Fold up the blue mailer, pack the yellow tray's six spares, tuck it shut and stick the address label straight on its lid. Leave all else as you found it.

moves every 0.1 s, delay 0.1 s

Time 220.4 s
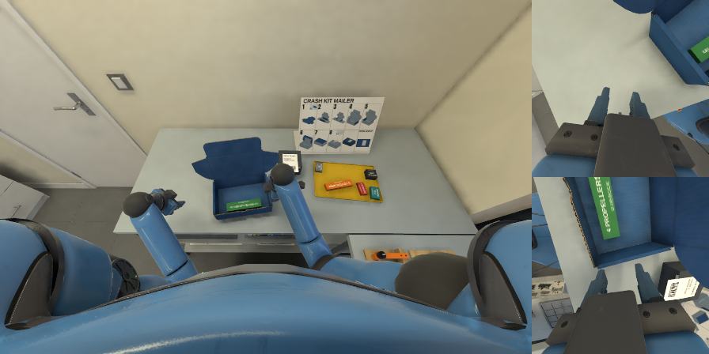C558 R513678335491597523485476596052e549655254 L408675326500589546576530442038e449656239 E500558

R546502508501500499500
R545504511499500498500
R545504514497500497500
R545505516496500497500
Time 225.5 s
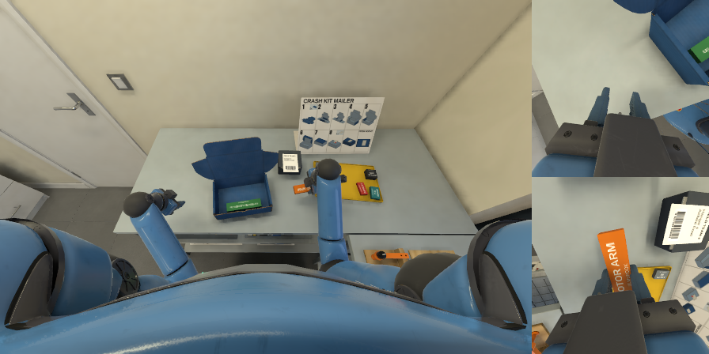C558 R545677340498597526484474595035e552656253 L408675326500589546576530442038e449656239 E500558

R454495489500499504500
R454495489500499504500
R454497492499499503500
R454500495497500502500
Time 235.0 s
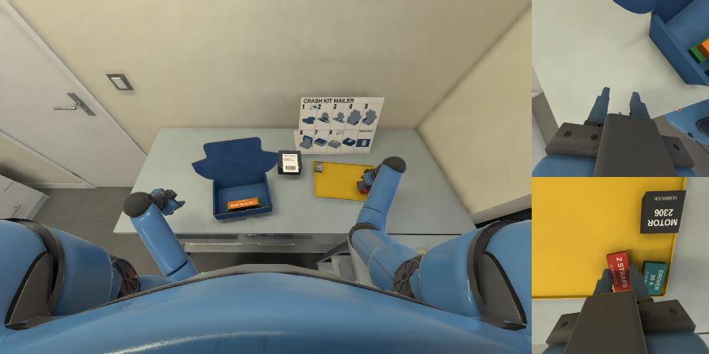C558 R621696352500599514600500504033e577646277 L408675326500589546576530442038e449656239 E500558

R475474494503500498500
R465480491504499497500
R460483489505499496500
R458484488505499497500
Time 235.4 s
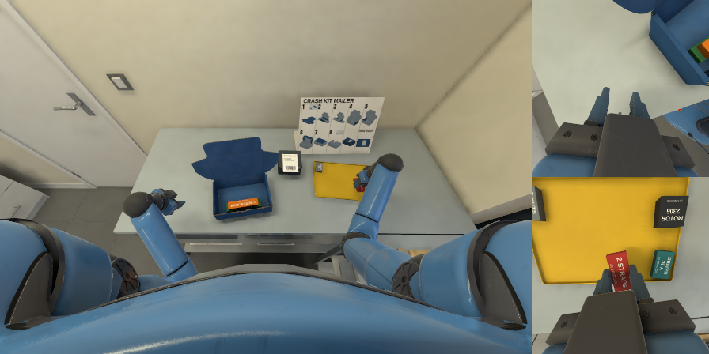C558 R608686349505598520600494505033e568651269 L408675326500589546576530442038e449656239 E500558

R458485489505499497500
R459486490504499497500
R458488492503499499500
R456491493502499501500
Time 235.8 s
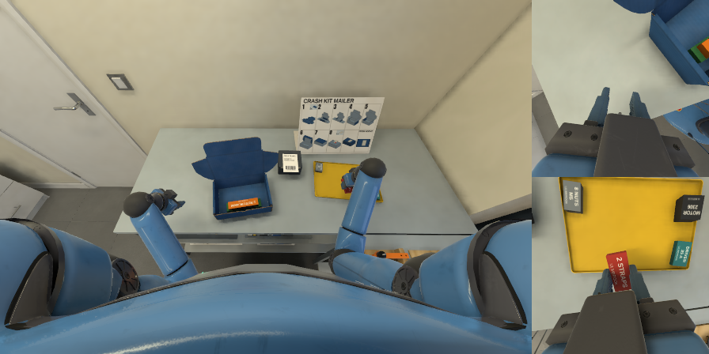C558 R589680345509596527599489506033e560655259 L408675326500589546576530442038e449656239 E500558

R455494493501498502500
R454496493501498503500
R453497494501498504500
R453498495500498505500
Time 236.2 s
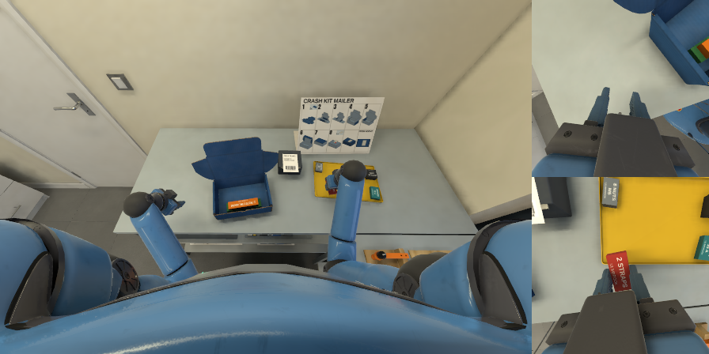C558 R569678342505596529599493508033e555656253 L408675326500589546576530442038e449656239 E500558

R453498495500498505500
R453497496500499504500
R453497497500499504500
R452497497500498504500
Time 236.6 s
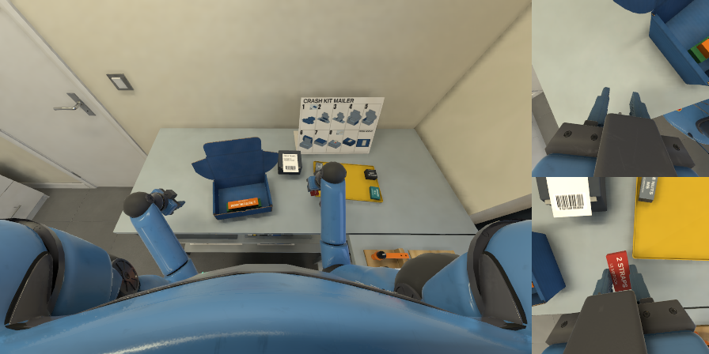C558 R548677340499596529600498510033e553656252 L408675326500589546576530442038e449656239 E500558

R452496496500498505500
R454495496500498505500
R454496497500498504500
R453497498500498503500
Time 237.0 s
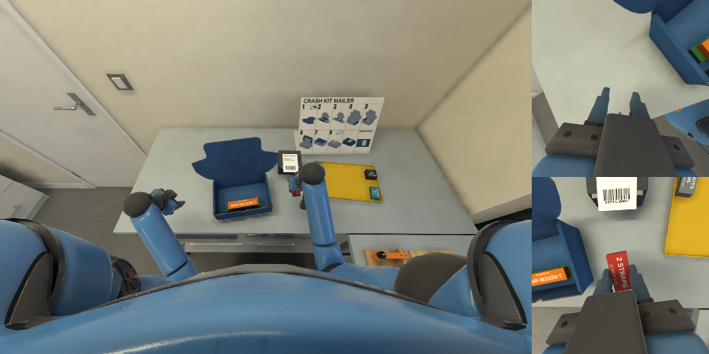C558 R528675339493596529599504512033e551656253 L408675326500589546576530442038e449656239 E500558

R455498501499498503500
R456500504498499503500
R455500505497499502500
R454500505497498502500
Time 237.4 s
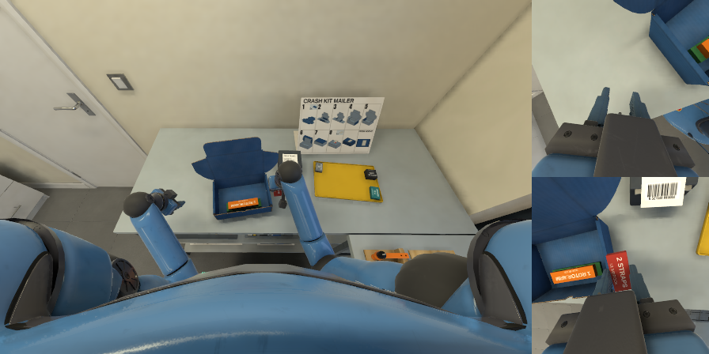C558 R508675340489596526599507514033e545654260 L408675326500589546576530442038e449656239 E500558

R455500504497499502500
R456500504497499501500
R455501504498499501500
R454502505498499502500
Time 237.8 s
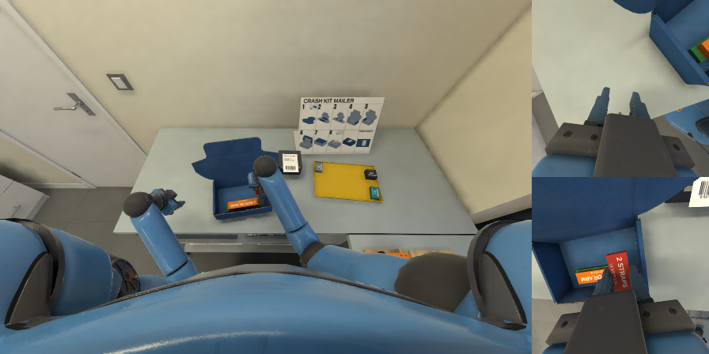C558 R488675342488597521598509515033e536651268 L408675326500589546576530442038e449656239 E500558

R455503505498499501500
R456504505
R456506506501500500500
R457509507502500499500
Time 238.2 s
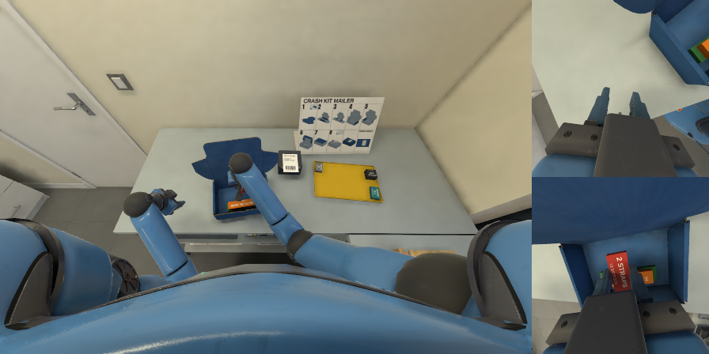C558 R468678344487597520598510516033e525645275 L408675326500589546576530442038e449656239 E500558

R459514505501500497500
R465520504499500496500
R479529502497500496500
R492535500496500495500
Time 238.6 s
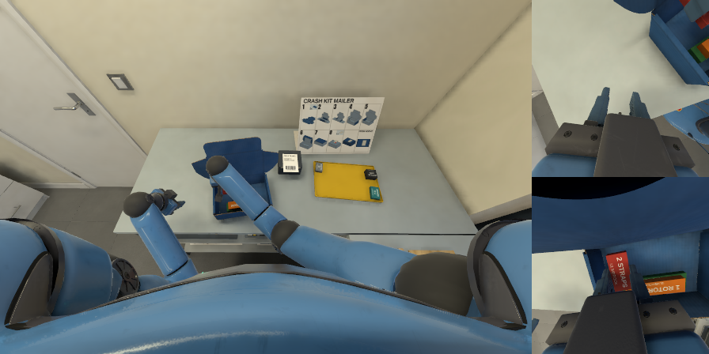C558 R453687346493598518599504516033e515638280 L408676326500589546576530442038e449656239 E500558

R500530498496500496500
R502520498497500497500
R502512499
R501508499
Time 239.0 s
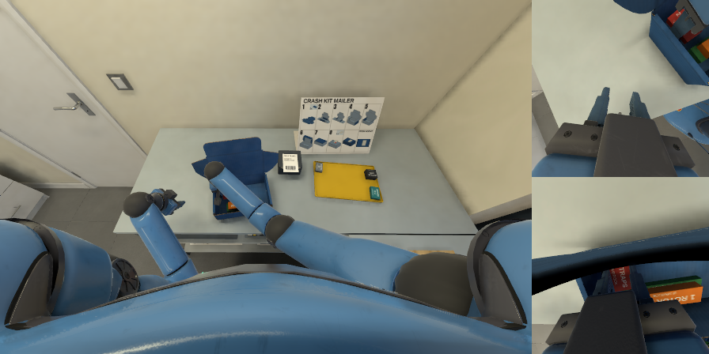C558 R453697346498599514599500516033e512635282 L408675326500589546576530442038e449656239 E500558

R501510499
R501513500
R500511501
R500507500
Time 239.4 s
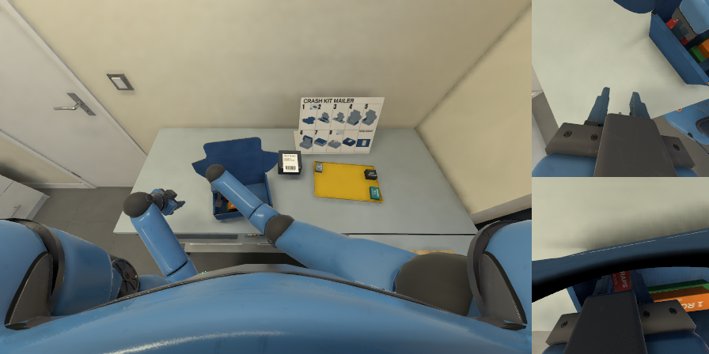C558 R453702346498599514599500516033e512635282 L408675326500589546576530442038e449656239 E500558

hold
R500501499
hold
hold
R500500500500500500514
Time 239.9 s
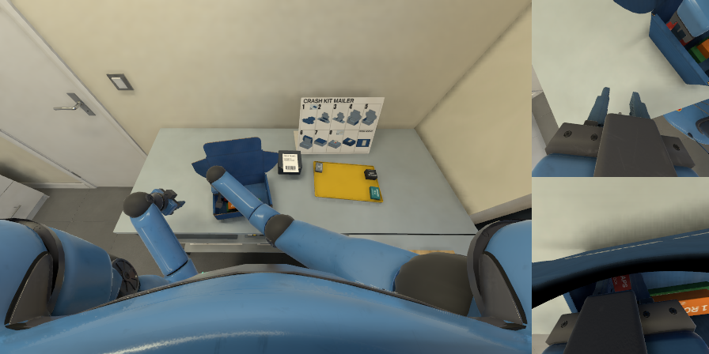C558 R453703346498599514599500516033e512635282 L408675326500589546576530442038e449656239 E500558

R500500500500500500508
hold
hold
hold
hold
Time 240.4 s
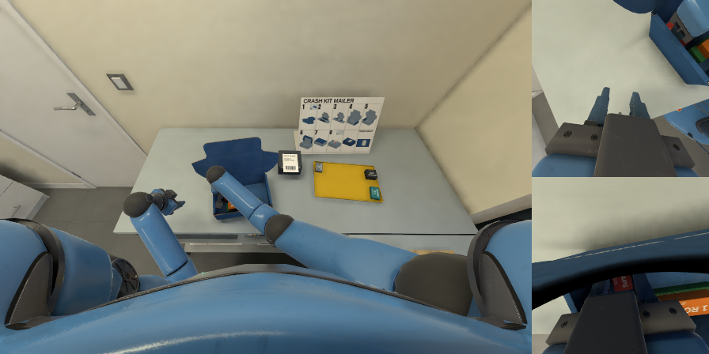C558 R453703346498599514599500516041e512635282 L408675326500589546576530442038e449656239 E500558

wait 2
R500493500
R500484500
R500472500502500502500
R500461500504500504500
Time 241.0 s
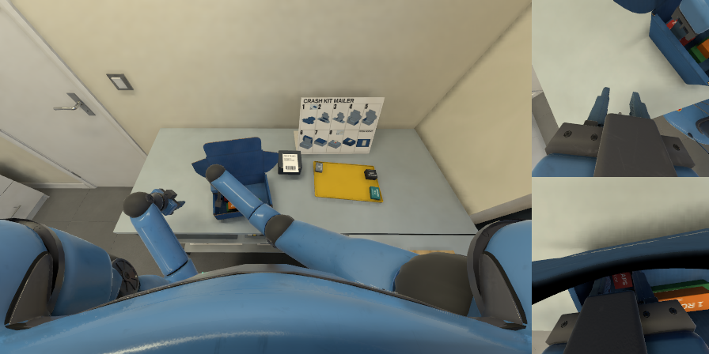C558 R453698346498599514599500516041e513637281 L408676326500589546576530442038e449656239 E500558

R503455501505500506500
R510456501505500507500
R525468499503500505500
R540483496500500503500
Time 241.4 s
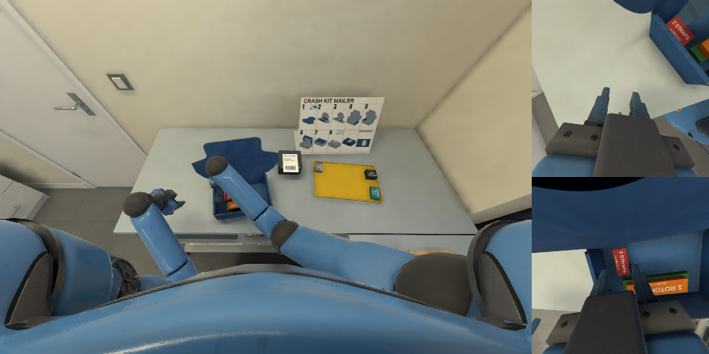C558 R456679346488597522598508516041e519642277 L408675326500589546576530442038e449656239 E500558

R548493494
R550497494498500501500
R549499494499501501500
R549499495501502500500
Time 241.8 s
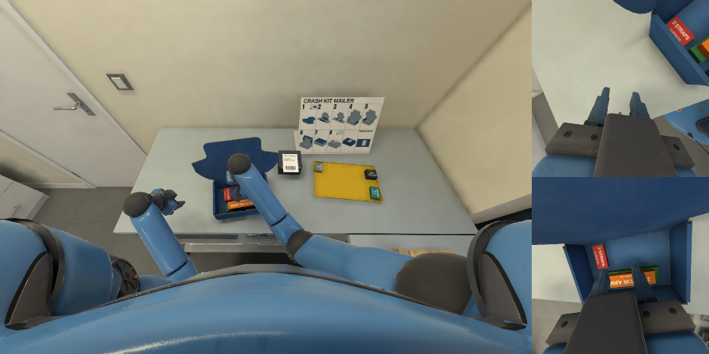C558 R477676343485597520598511516041e532649271 L408675326500589546576530442038e449656239 E500558

R550499494502503499500
R551499494502504499500
R552501494502504499500
R551502495503504498513
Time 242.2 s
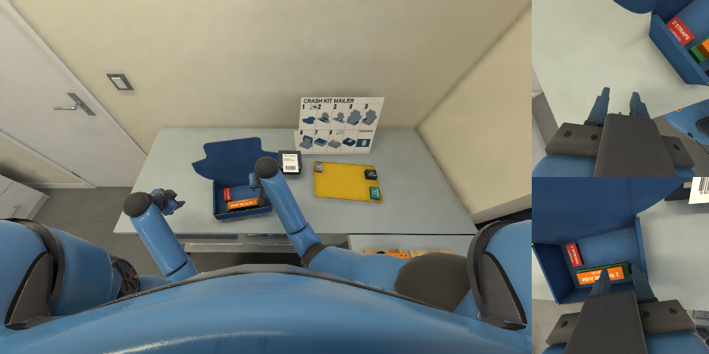C558 R499675340487596524599511511041e543654262 L408675326500589546576530442038e449656239 E500558

R549502495503504498500
R549502495502504499500
R549503497501505498500
R549503500501505497500
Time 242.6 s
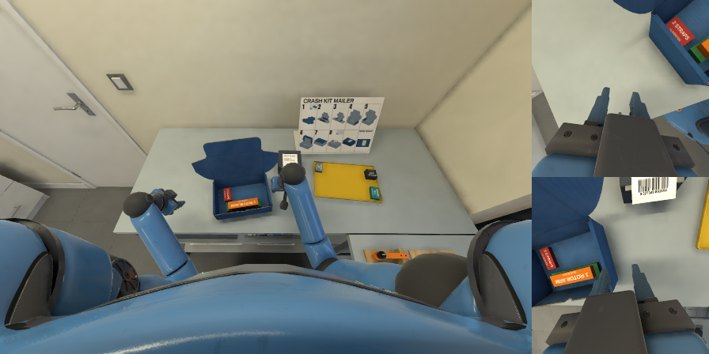C558 R521676338490595528599509506051e550656253 L408675326500589546576530442038e449656239 E500558

R550503502500504497500
R550503502499504497500
R551504502499505496500
R551505503500505496500
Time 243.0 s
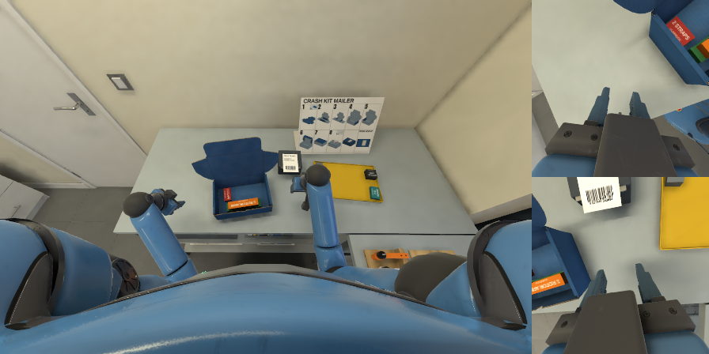C558 R543677338495596528600505499054e553656250 L408675326500589546576530442038e449656239 E500558

R551504504500505496500
R551503504499504496500
R551503505499504496500
R551504505499505496500
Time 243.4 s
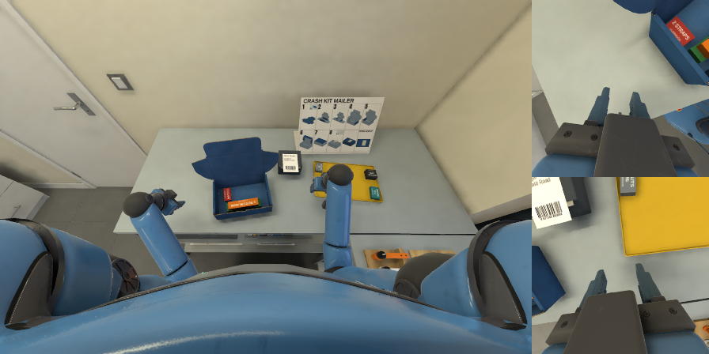C558 R565679339502596528600500493054e555656252 L408675326500589546576530442038e449656239 E500558

R551504504499505496500
R552504504499505496500
R551504505498504497500
R549503506497504498500
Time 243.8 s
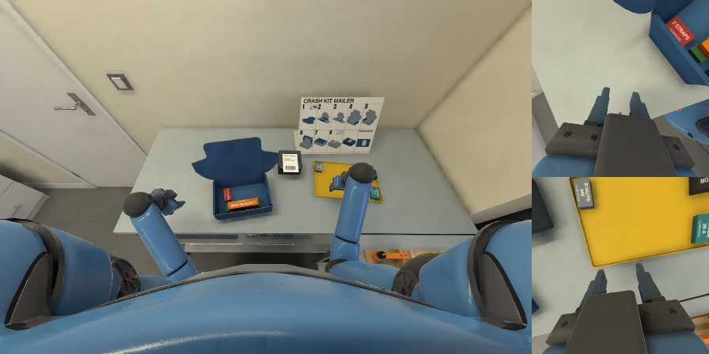C558 R587681341508596525599496486054e559655257 L408675326500589546576530442038e449656239 E500558

R548504506496504500500
R547505507495503501500
R549505507494502501500
R550505507493503501500
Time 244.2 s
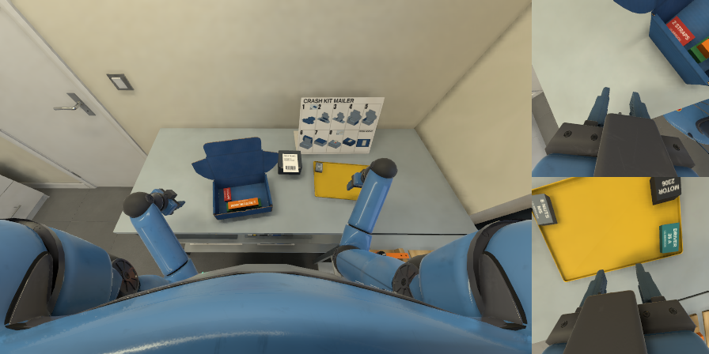C558 R609683343508598518598495482054e569651268 L408675326500589546576530442038e449656239 E500558

R550504507493503502500
R548505507494503502500
R540512506493502503500
R531519504492501503500
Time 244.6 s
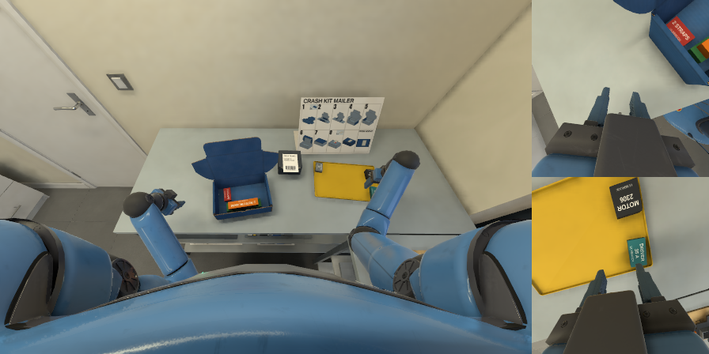C558 R630686346505600508598497478054e582643280 L408675326500589546576530442038e449656239 E500558

R517520502494501503500
R504517500497501502500
R499512500499500501500
R499508500
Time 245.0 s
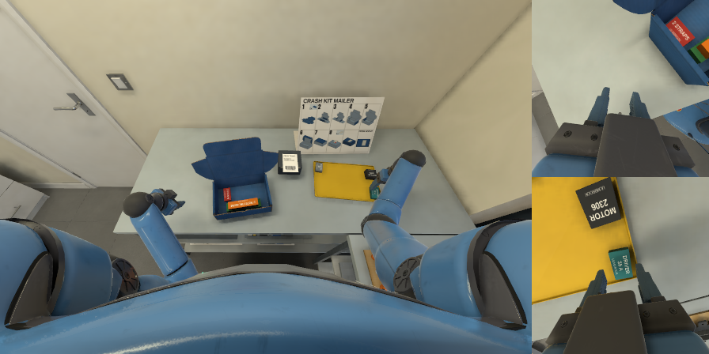C558 R636695346500600500597500477054e587639284 L408675326500589546576530442038e449656238 E500558

R500509500
R500512499
R500511500
R500509500
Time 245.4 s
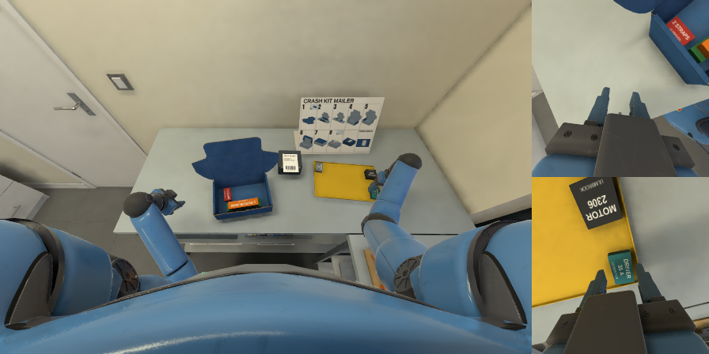C558 R636699347500600500597500477054e587639284 L408675326500589546576530442038e449656239 E500558

R499504501
R498501501
R496500501
R495500500
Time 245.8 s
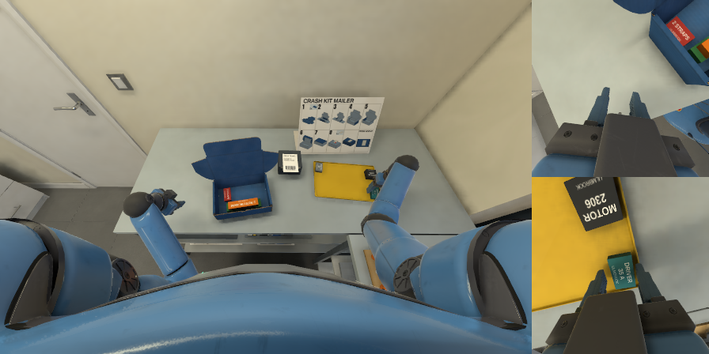C558 R636701347500600500597500477054e586639284 L408675326500589546576530442038e449656239 E500558

R496501500
R497503500
R498503500
R499502500
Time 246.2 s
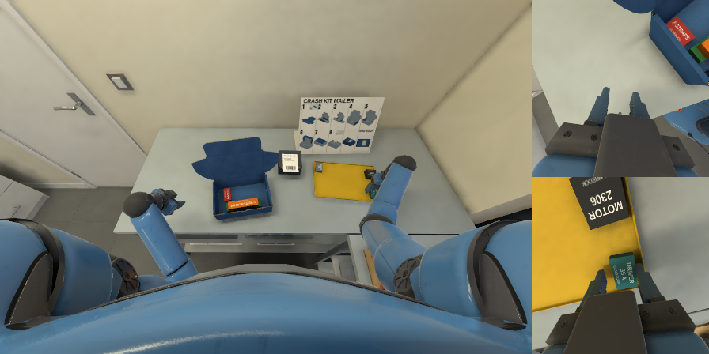C558 R634702347500600500597500477054e585640283 L408675326500589546576530442038e449656239 E500558

hold
hold
R500500500500500500482
hold
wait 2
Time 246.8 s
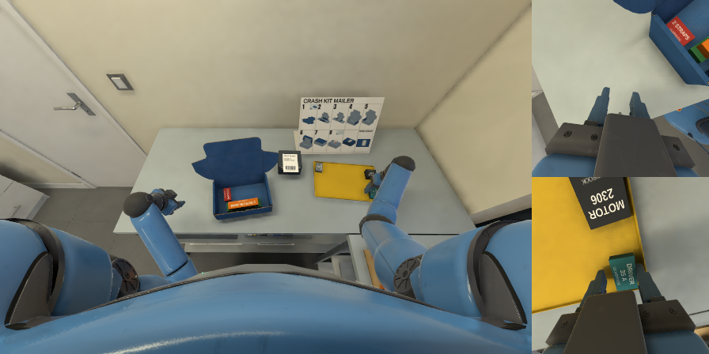C558 R634702347500600500597500477054e585640283 L408675326500589546576530442038e449656239 E500558

hold
hold
hold
hold
R500493500
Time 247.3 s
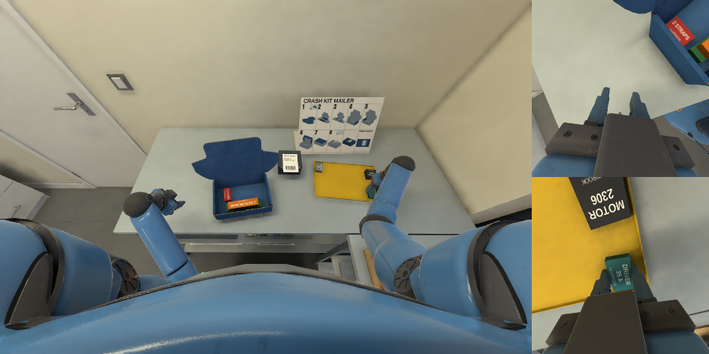C558 R634702347500600500597500477039e585640283 L408675326500589546576530442038e449656239 E500558

R498485499
R491476498501500499500
R483470497503499498500
R471473494506497497500
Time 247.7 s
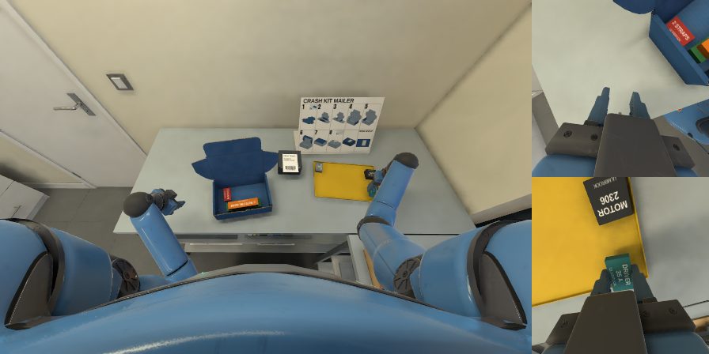C558 R630693347502600503598499478039e582643281 L408675326500589546576530442038e448656239 E500558

R461481492508496497500
R457485492508496496500
R456486493508496496500
R456486493509496496500
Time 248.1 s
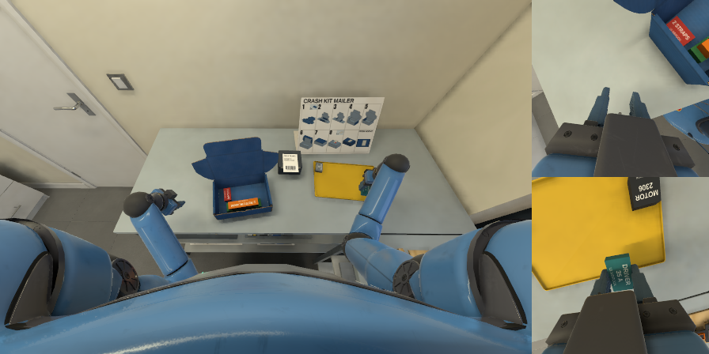C558 R612685344508599515598495483039e569651269 L408675326500589546576530442038e449656239 E500558

R456486493509496497500
R455488494507497498500
R454491495505497500500
R453494496502496502500
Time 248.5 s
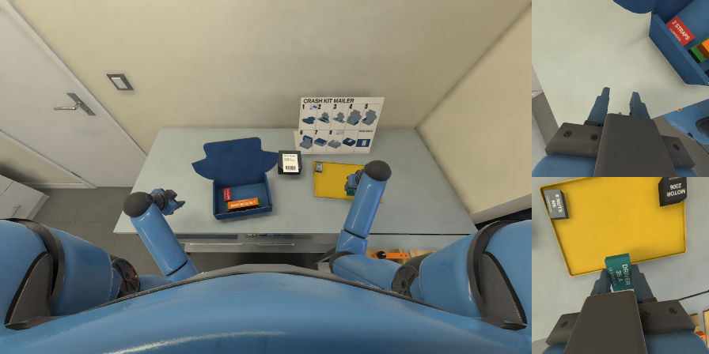C558 R592679341511596526599493488039e560655257 L408675327500589546576530442038e449656239 E500558

R452496497501496503500
R451497497501496503500
R451497498500496504500
R451497497500496504500
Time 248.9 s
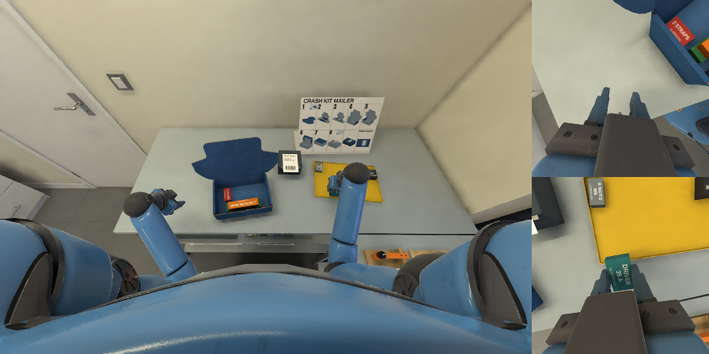C558 R571678340505596528600497493039e556656252 L408675326500589546576530442038e449656239 E500558

R451497497500496504500
R451497497500496504500
R452497497501496504500
R452498497501496504500
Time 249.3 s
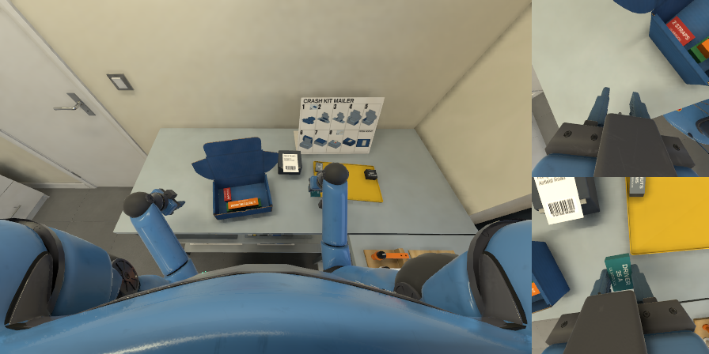C558 R550676339499596529600501499039e553656250 L408675326500589546576530442038e449656239 E500558

R451497498500496504500
R451496498500496503500
R451497498500496503500
R451498500499496503500
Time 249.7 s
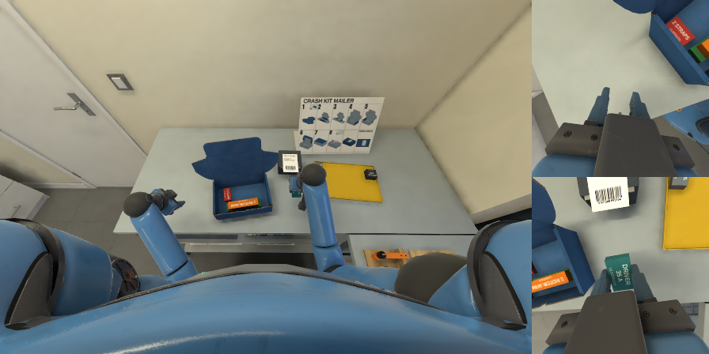C558 R528675338493595529600506505039e551656252 L408675326500589546576530442038e449656239 E500558

R452499504499496503500
R452500507498496502500
R453502509497496501500
R452501509497496501500
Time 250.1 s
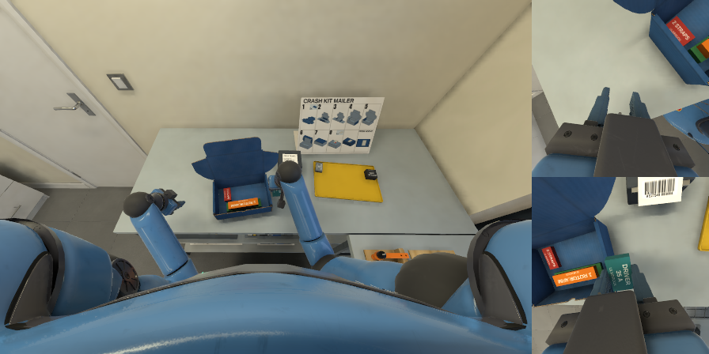C558 R507675340490596525599508510039e545654261 L408675326500589546576530442038e449656239 E500558

R452500509497496501500
R454501508497496501500
R456503508497497500500
R456507509496498499500
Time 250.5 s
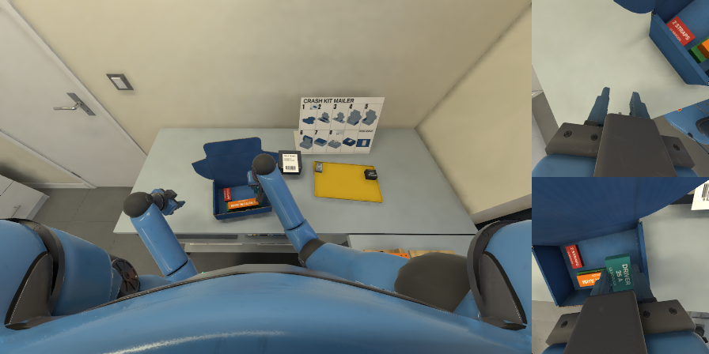C558 R487676344488597520598509515039e535650270 L408675326500589546576530442038e449656239 E500558

R456511509494499498500
R459516509493499497500
R464520508493499496500
R476529505492500495500
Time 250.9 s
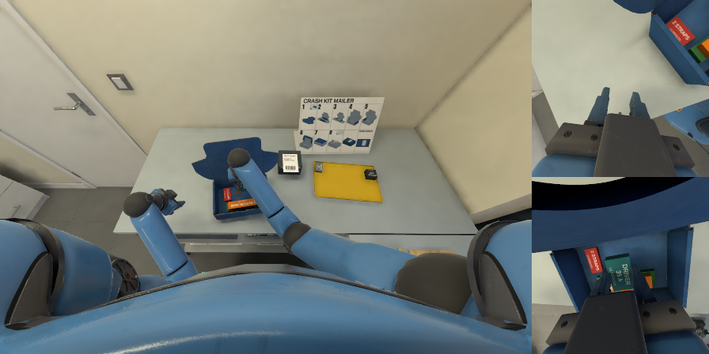C558 R469683348493599510599505516039e522641281 L408675326500589546576530442038e449656239 E500558

R489535502492500494500
R498530499494500496500
R501520498497500498500
R502512499498500499500
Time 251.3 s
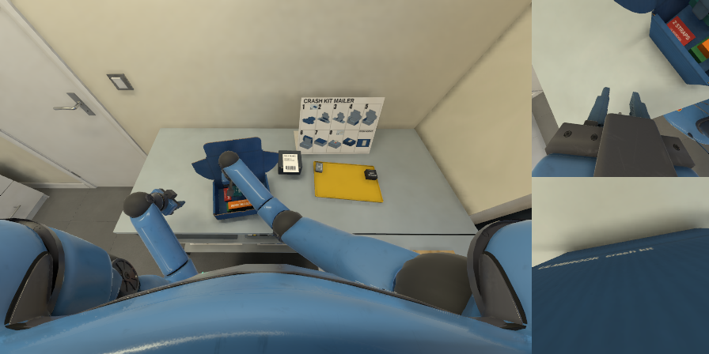C558 R466695348499600501599500516039e518636286 L408676326500589546576530442038e449656238 E500558

R501508500
R501510500
R501513500
R500511500
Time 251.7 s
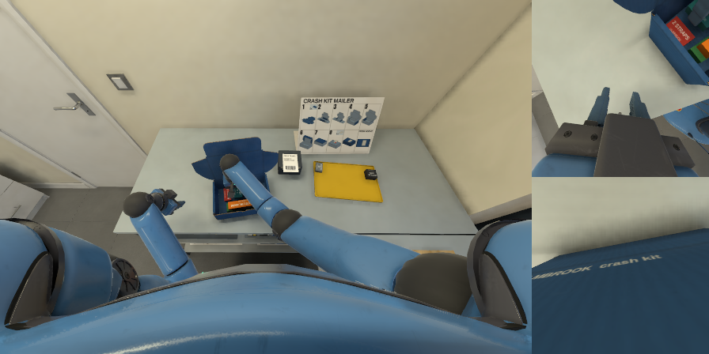C558 R466701348500600499599500516039e517636287 L408675326500589546576530442038e449656239 E500558

R500507500
hold
hold
hold
hold
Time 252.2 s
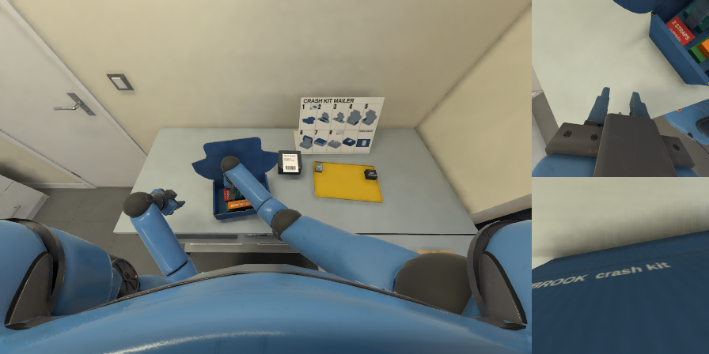C558 R466703348500600500599500516039e517636287 L408675327500589546576530442038e449656239 E500558

hold
R500501500
hold
hold
R501501500500500500514
R501501500500500500507
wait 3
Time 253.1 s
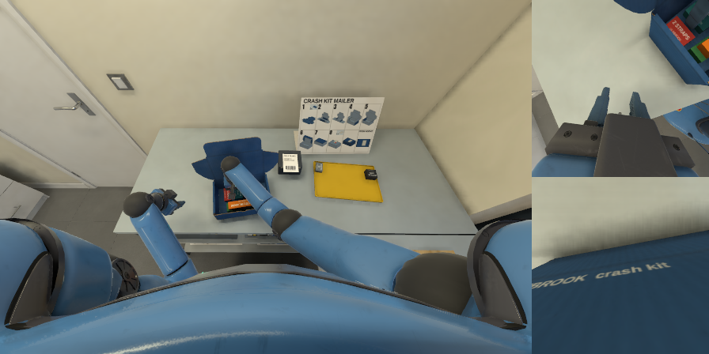C558 R467703348500600500599500516049e517636287 L408676326500589546576530442038e449656239 E500558

hold
hold
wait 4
R500493500
R500484500
